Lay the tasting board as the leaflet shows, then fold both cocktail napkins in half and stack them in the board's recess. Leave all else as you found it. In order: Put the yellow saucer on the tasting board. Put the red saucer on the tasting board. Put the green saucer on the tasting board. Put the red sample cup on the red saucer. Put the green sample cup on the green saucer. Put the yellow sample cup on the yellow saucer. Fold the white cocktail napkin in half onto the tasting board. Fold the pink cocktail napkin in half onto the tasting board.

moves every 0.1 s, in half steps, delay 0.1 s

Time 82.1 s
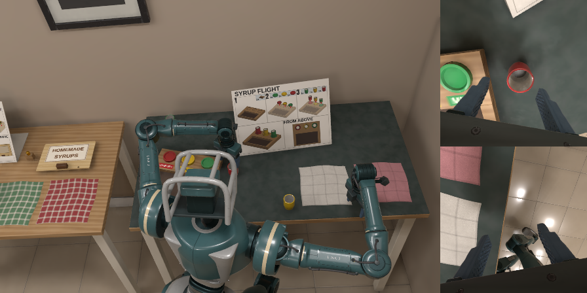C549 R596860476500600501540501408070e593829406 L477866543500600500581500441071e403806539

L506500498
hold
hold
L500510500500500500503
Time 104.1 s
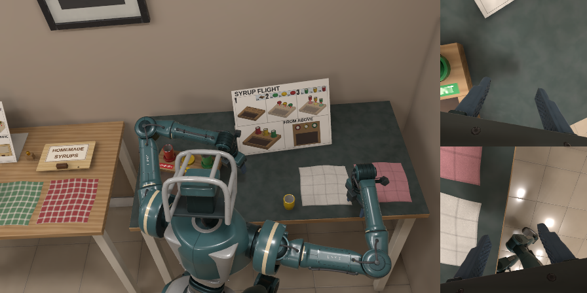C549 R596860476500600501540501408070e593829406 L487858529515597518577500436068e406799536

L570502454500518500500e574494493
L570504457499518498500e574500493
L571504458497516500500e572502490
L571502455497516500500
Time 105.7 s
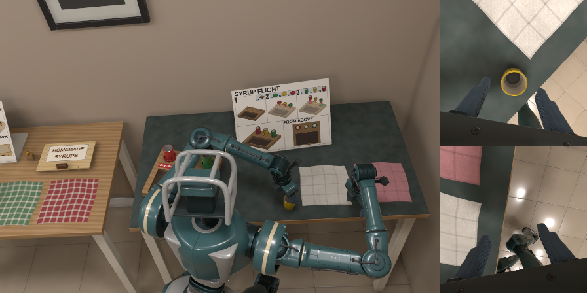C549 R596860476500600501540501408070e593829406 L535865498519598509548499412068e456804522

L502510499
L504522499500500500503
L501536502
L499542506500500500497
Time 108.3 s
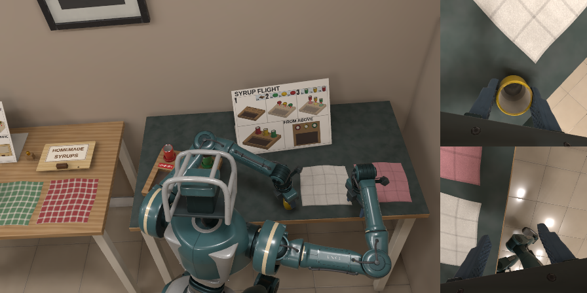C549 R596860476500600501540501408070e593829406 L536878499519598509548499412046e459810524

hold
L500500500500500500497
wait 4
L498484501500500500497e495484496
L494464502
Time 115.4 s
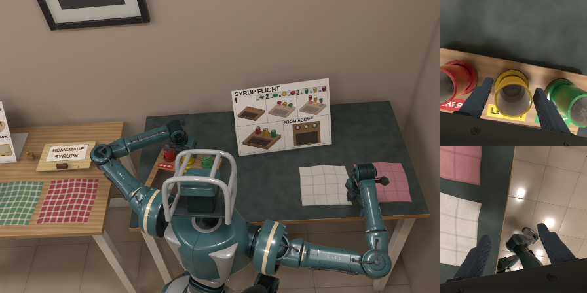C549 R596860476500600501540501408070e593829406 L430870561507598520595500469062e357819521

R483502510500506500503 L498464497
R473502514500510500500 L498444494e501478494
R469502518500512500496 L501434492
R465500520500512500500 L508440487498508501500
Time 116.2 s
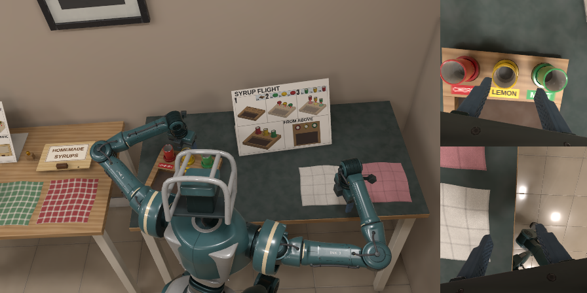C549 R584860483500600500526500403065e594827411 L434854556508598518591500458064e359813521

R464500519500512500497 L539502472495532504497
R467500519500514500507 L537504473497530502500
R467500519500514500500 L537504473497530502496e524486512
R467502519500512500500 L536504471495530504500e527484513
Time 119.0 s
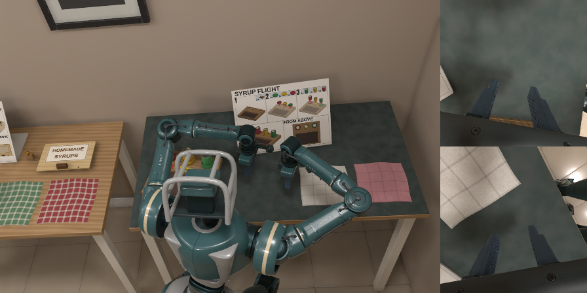C549 R537861510500600500464500407044e586816455 L499859527500600499465499406045e423805538

R498500501
hold
R500500500
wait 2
B500499501
B500497502
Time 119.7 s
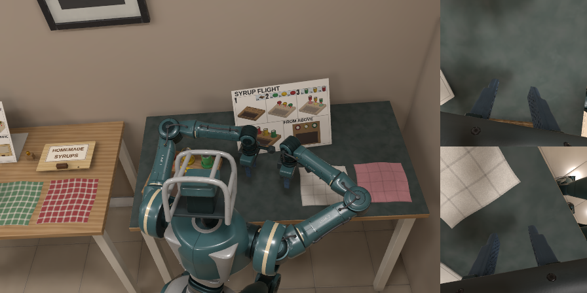C549 R536861510500600500463500407044e586816456 L500860526501600499463499407045e425805538

R500500500 B500493504
B500489506
B501485509
B502481511
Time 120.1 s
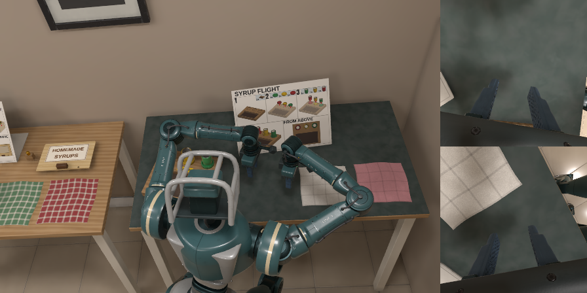C549 R538861510500600500464500407044e588816456 L501860526501600499465499406045e426805536

B502478513
B502475515
B502472517
B503469518
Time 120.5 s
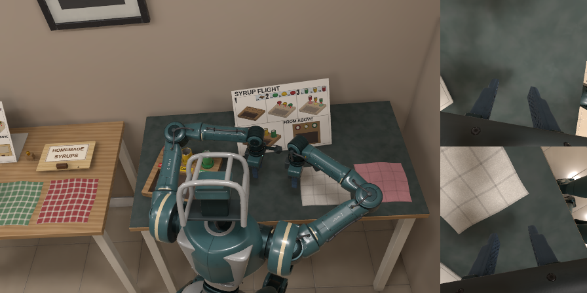C549 R544861510500600500468500405044e596816458 L507860525501600499468499405045e431805532

B503467519
B503465521
B503463522
B503461523
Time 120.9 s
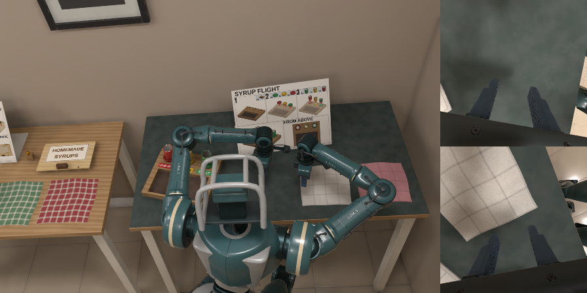C549 R553861511500600500473500404044e607816462 L515860523501600499474499403045e438805527

B503460523
B504460524
B504460524
B504460524
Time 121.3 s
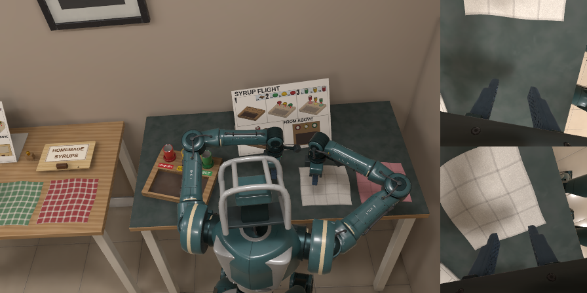C549 R564861513500600500480500402044e621816467 L525860522501600499480499402045e448805521

B503460524
B503460524
B503462523
B504464522
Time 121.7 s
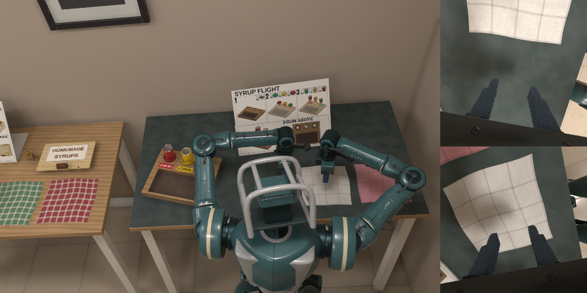C549 R574861515500600500487500401044e634816474 L534860522501600499487499401045e458805515

B504466520
B503467519
B502470518
B502473516
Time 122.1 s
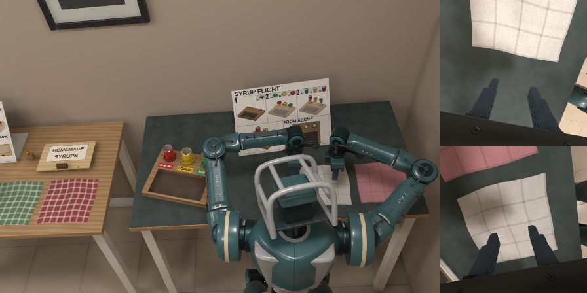C549 R583861518500600500493500400044e645816480 L543860522501600499493499400045e467805511

B502476514
B502479512
B501482511
B501486509
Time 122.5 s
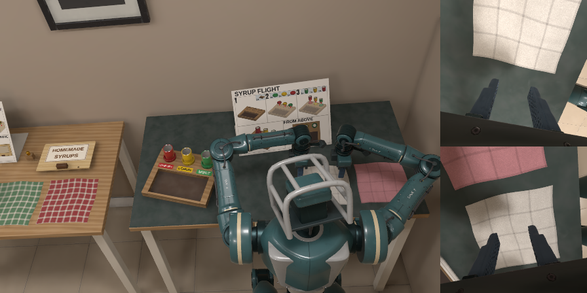C549 R589861520500600500497500400044e653816485 L549860523501600499497499400045e474805508

B501490506
B500494503
hold
hold
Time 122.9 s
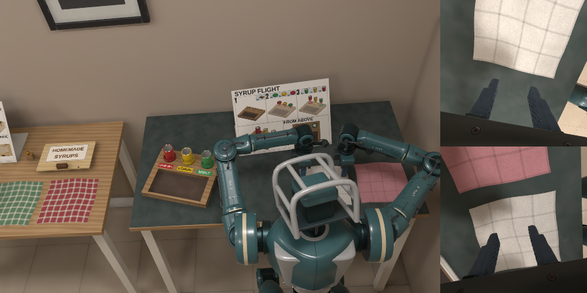C549 R591861521500600500498500400044e656816487 L551860523501600499499499400045e477805507

hold
hold
hold
R504510499 L503512498
R507524500 L506528498
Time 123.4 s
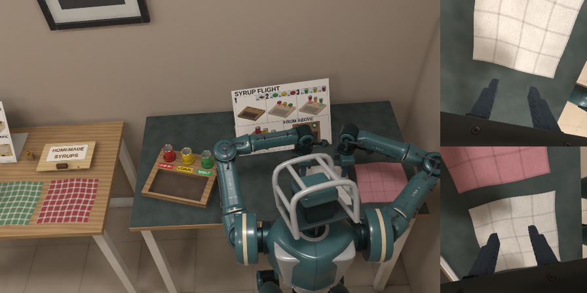C549 R591861521500600500498500400044e656816487 L551860523501600499499499400045e477805507

R513544498500502500500 L513546498500502500500
R515556497 L516556495
R514560495500502500500 L516564495500502500500
R512558496 L515562497500502500500
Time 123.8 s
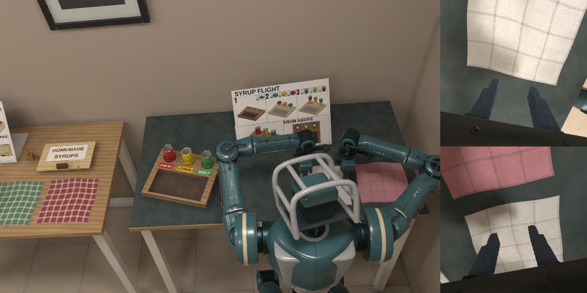C549 R593868520500600500497500400044e659820486 L553868522501600499498499400045e479809509

R509552499 L507556500e510522507
R506544501 L503548500e505516504
R503534500 L498536501
R500524500 L499524498
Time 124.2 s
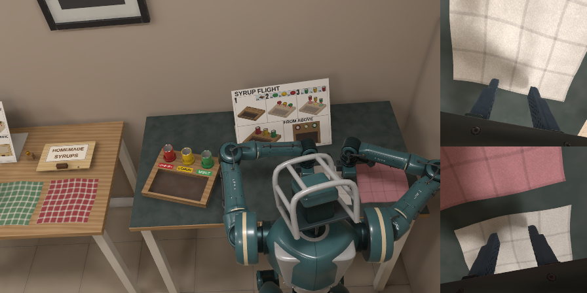C549 R595879520500600500497500400044e661825485 L555880522501600499497499400045e481814510

R500512500
L500504500
hold
hold
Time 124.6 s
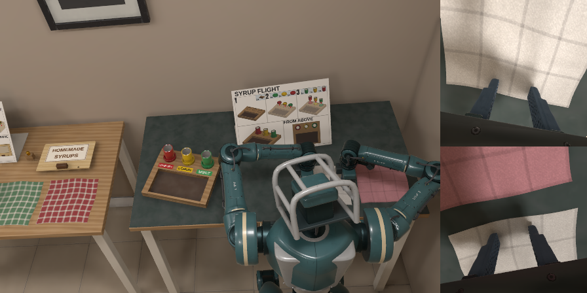C549 R595883520500600500497500400044e661826485 L555883522501600499497499400045e481816511

R498504501 L500502500
R500508503 L501506502
R500512503 L500510503
R501510504e500496500 L500510503
R500510503 L500506503
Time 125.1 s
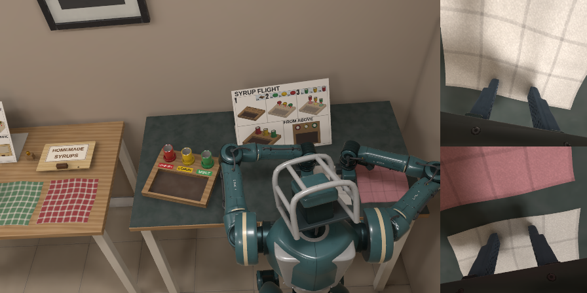C549 R595884520500600500497500400044e661827485 L555884522501600499497499400045e481816511

R500506503 L500504503
hold
hold
R501506502500500500496 L501506502500500500495
R501506502500500500493
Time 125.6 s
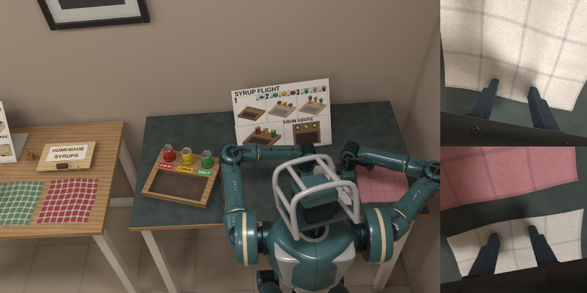C549 R595885521500600501497501400043e660826485 L555885522501600499497499400045e481817511

L502506499500500500493
R500506500498500501497
L502506499498500501497
R500506500
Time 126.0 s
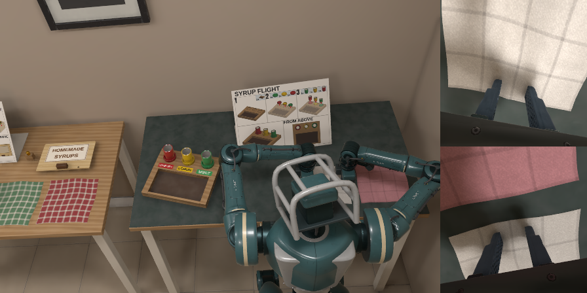C549 R595885521500600501497501400035e660826485 L555885522501600500497500400037e481817511

hold
hold
R500506500500500500496 L500506500499502498497
hold
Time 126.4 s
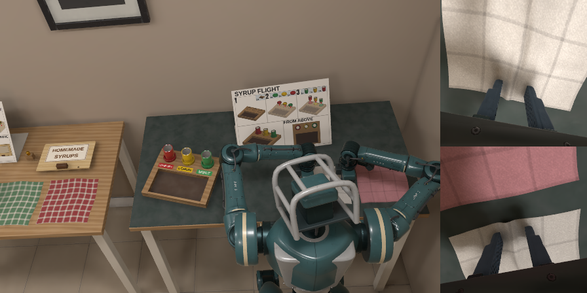C549 R595885521500600501497501400032e660827485 L555885523500600500497500400032e482817511

hold
hold
R500506500500500500495 L500506497500500500496
hold
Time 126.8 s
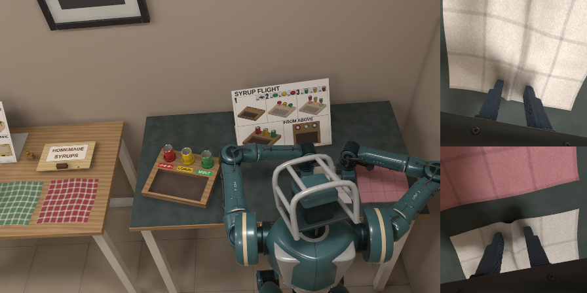C549 R595885521500600501497501400028e660826485 L555885523501600500497500400028e482817511

L502506499498500501497
hold
L500506500499500498500
hold
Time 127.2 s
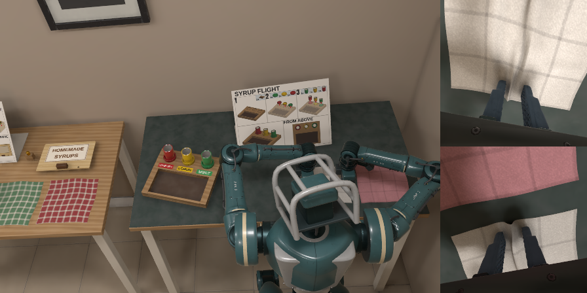C549 R595885521500600501497501400027e660826485 L555885522500600500497500400025e482817511

R501506502498500501496 L500506500500500500497
hold
hold
R502506499499500498497
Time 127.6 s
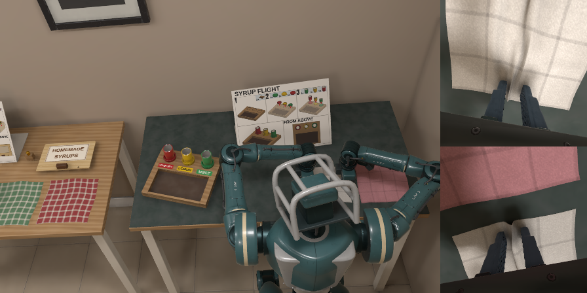C549 R595885521500600500497500400023e660827485 L555885522501600500497500400022e482817511

hold
hold
hold
R502506499500502500497 L500506500499500498496
hold
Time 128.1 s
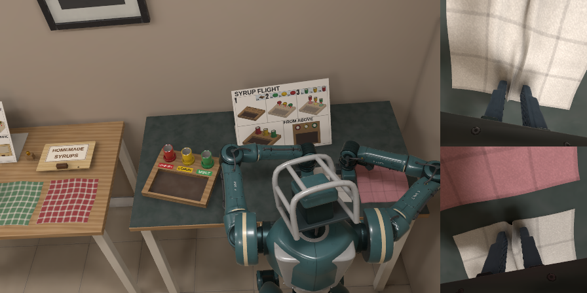C549 R595885521500600500497501400021e660826486 L555885522501600500497500400022e482817511

hold
L499506498498500501497
hold
hold
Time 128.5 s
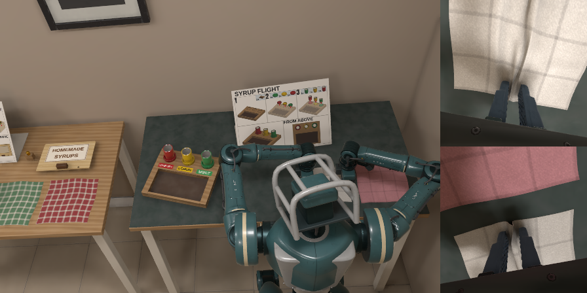C549 R595885521500600501496501400018e660826485 L555885523501600500497500400016e481817511

R500506500498500501496 L500506497500500500497
hold
hold
R502506499499500498497
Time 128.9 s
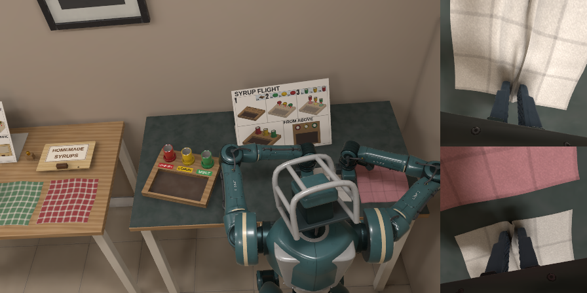C549 R595885521500600500496500400014e660827485 L555885523501600500497500400013e481817511

hold
hold
hold
R502506499500500500497 L499506498498500501497
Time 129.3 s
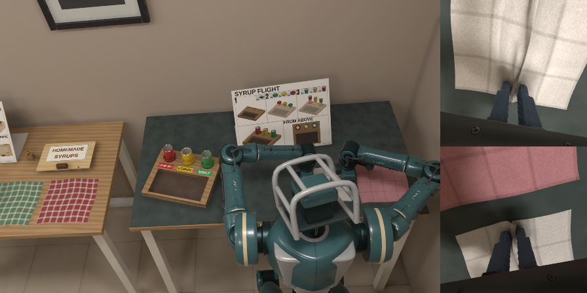C549 R595885521500600500496500400012e660826486 L555885523501600500497500400013e481817511

R502506499500500500507 L499506498498500501506
hold
hold
R502506499498500501497 L500506500499500498505
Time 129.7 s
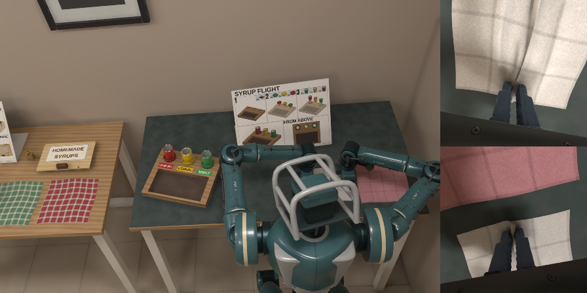C549 R595885521500600501496501400008e660827486 L555885522501600500497500400010e482817511

hold
hold
R500506500499500498505
R500506500499500498497 L500506497500500500504
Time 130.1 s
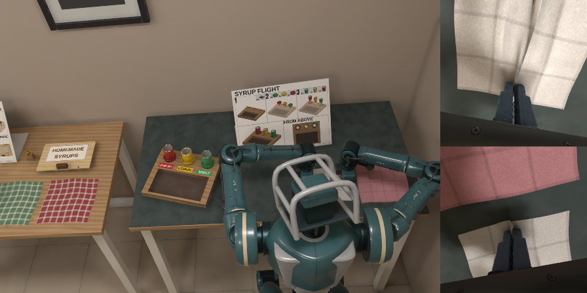C549 R595885521500600501496501400002e661827485 L555885523501600499497500400005e481817511

hold
L499506498498500501504
hold
hold
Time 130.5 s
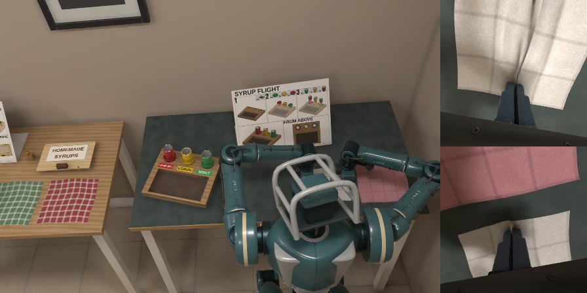C549 R595885521500600500496500400002e660827486 L555885523501600500497500400003e481817511

hold
R502496499500500500504 L500496497
R502486499 L500486497
R500470500 L502470499
R498456501 L500458500
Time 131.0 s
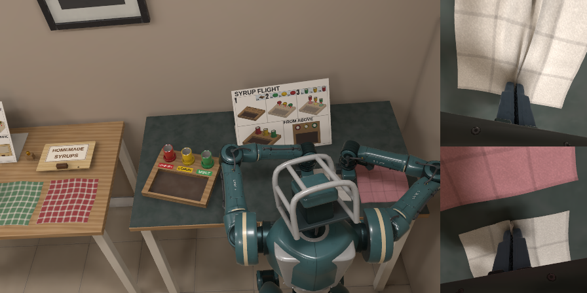C549 R595884521500600500496500400002e660826485 L555884522501600499497499400003e481817511

R497450500 L501454502e498472494
R499450498 L501454502
R499452498 L502454499
R500454500 L500454500
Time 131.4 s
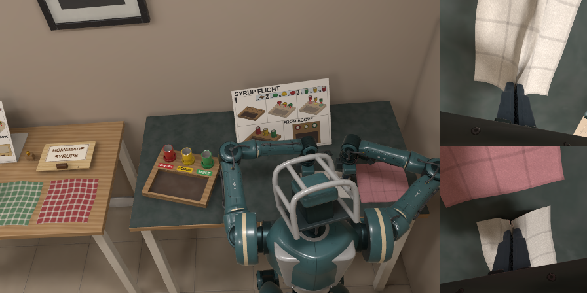C549 R595874521500600501496501400002e660822485 L555874522501600499497499400003e481812510

R500454503 L500452503
R502454503 L500452503
R501454502 L499454498
R498454501 L498454497e499474491
